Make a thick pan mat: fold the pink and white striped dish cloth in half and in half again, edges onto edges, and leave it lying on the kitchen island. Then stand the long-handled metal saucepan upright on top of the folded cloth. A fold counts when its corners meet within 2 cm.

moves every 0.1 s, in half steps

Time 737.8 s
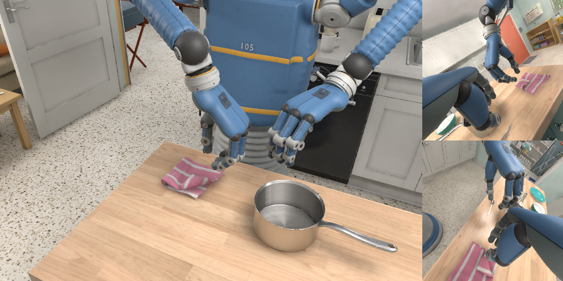C534 R504651461474596513586529457022t526551698i537599699m507599700r478599694e442547553 L553648456471593477572537558050t526463698i537387700m507387700r478387694e663513511

R490494505483524490500t500477499i500522500m500517499
R488494505478530486500t500474500i500525500m500518500r500519500
R488492505476532482500t500475500i500524500m500521500r500525500e446474540
R489494507474534481500m500521500r500522500e450470541
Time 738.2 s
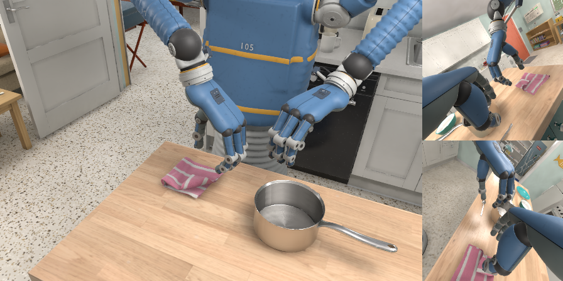C534 R504651461481598506580519443081t526520698i537630700m507624700r478626694e434541559 L553648457471593477572537558050t526463698i537387700m507387700r478387694e663514511

R491494507474534481500i500508500
R491494507474534481500
R491494509474534481500
R495496511476532480500
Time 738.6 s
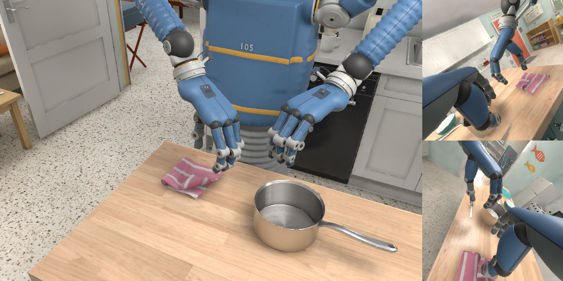C534 R503651461492599494568501427100t526512698i537638700m507638699r478639694e431531566 L553648456471593477572537558050t526463698i537387700m507387700r478387694e663514511

R497498512478530482500
R497498512480528486500e675386498
R495498511481528488500
R493496507479530488500
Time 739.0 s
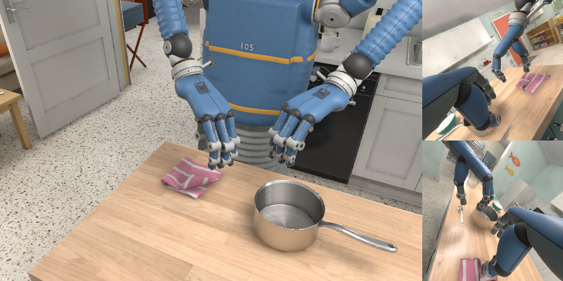C534 R503651461502598480552482417100t526512698i537638700m507638699r478639694e455510568 L553648456471593477572537558050t526463698i537387700m507387700r478387694e663514511

R488498505477534488500 L500496504
R486498503476536486500e635494484
R488500505476536486500e593508482
R490500505476536486500e552518480
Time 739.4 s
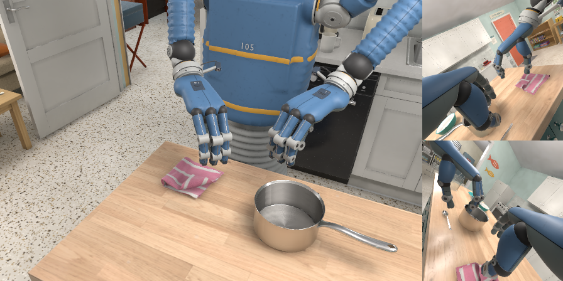C534 R501650461506594466533466412100t526512698i537638700m507638699r478639694e479506567 L553648457471593477572537558050t526463698i537387700m507387700r478387694e663513511

R492502505476534486500e528524477 L498496502
R494504505478534486500e509532475
R496522502481530488500e480548464
R495550494487522491500e444572450
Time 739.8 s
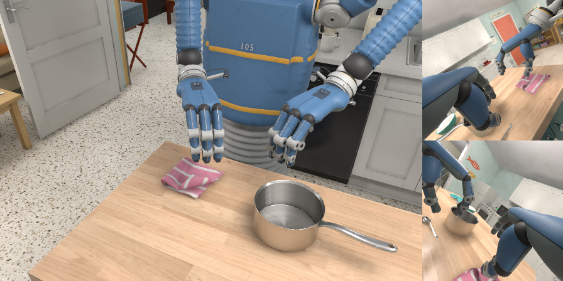C534 R500650460506589454515453413100t526512698i537638700m507638699r478639694e482509565 L553648456471593477572537558050t526463698i537387700m507387700r478387694e663514511

R497570490491514495500e420586444
R495572486e410588449
R499556490e426570464
R498530496e452546479
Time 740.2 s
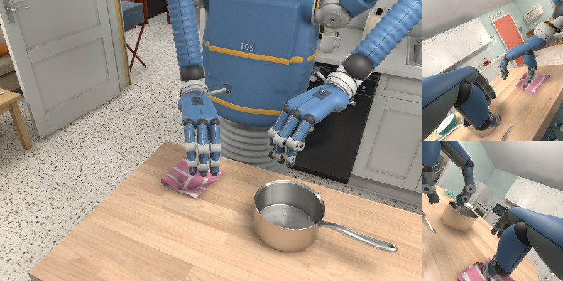C534 R499661457505587450509450414100t526512698i537638700m507638699r478639694e471520557 L553648456471593477572537558050t526463698i537387700m507387700r478387694e663514511

Re473524489
hold
hold
hold
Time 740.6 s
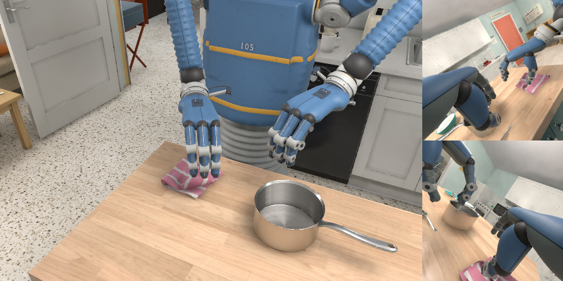C534 R499662458505587450509450414100t526512698i537638700m507638699r478639694e468522557 L554648457471593477572537558050t526463698i537387700m507387700r478387694e663514511

R498506498e487518491
R497512492e475528489
R497522488e460540486 L498496504
R496526482e464546484
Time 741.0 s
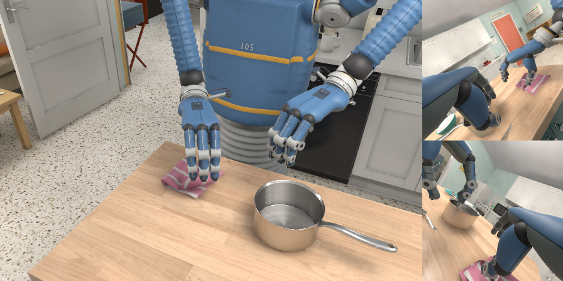C534 R499664456505587450509450414100t526512698i537638700m507638699r478639694e465525556 L553648456471593477572537558050t526463698i537387700m507387700r478387694e663514511

R494522477e472544483
R491512469
R486502465
R484496463
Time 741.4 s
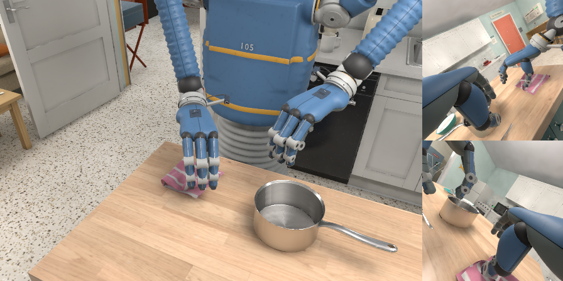C534 R498667451505587451509450414100t526512698i537638700m507638699r478639694e461530554 L553648456471593477572537558050t526463698i537387700m507387700r478387694e663514511

R486492463
R488488465
R491486471
R494486479
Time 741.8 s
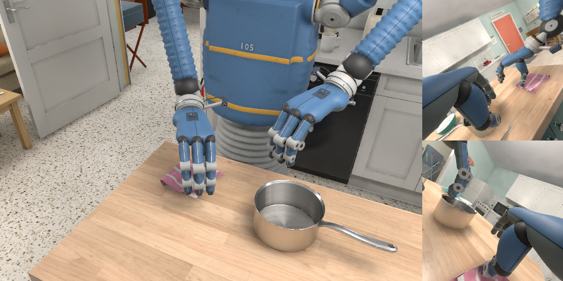C534 R496666445505587451509451414100t526512698i537638700m507638699r478639694e460531554 L553648456471593477572537558050t526463698i537387700m507387700r478387694e663514511

R495490488
hold
hold
hold
hold
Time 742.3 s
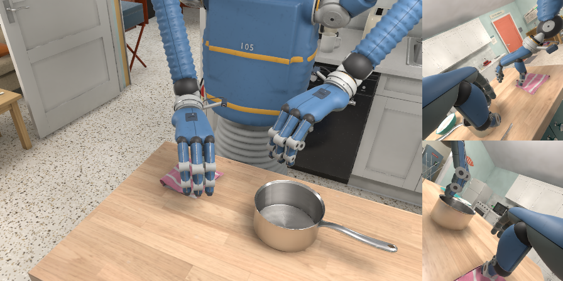C534 R495666444505587450509450414100t526512698i537638700m507638699r478639694e460531554 L553648457471593477572537558050t526463698i537387700m507387700r478387694e663514511

R500496502
R500496500
R497494490
R494492479500502500500
R488490461
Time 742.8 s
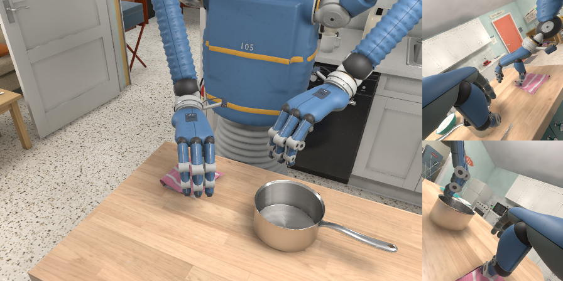C534 R495665442505587450509450414100t526512698i537638700m507638699r478639694e460531553 L553648457471593477572537558050t526463698i537387700m507387700r478387694e663514511

R487488449
R484486441
R484480441
R481468456
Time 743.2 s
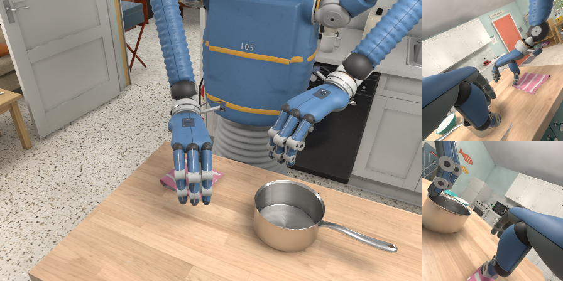C534 R493664433505587451508451413100t526512698i537638700m507638699r478639694e461533552 L553648456471593477572537558050t526463698i537387700m507387700r478387694e663513511

R479454476
R476446502
R472444525
R472448539
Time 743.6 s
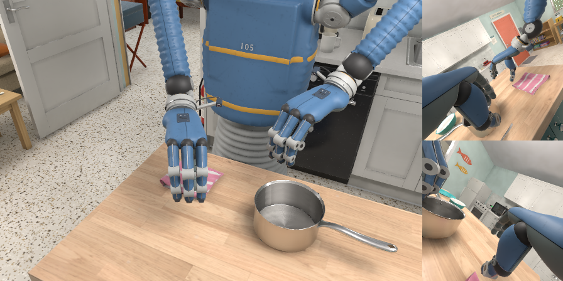C534 R490658431505587451508450414100t526512698i537638700m507638699r478639694e459529555 L553648457471593477572537558050t526463698i537387700m507387700r478387694e663513511

R469454548
R471464553
R474476559
R474482563
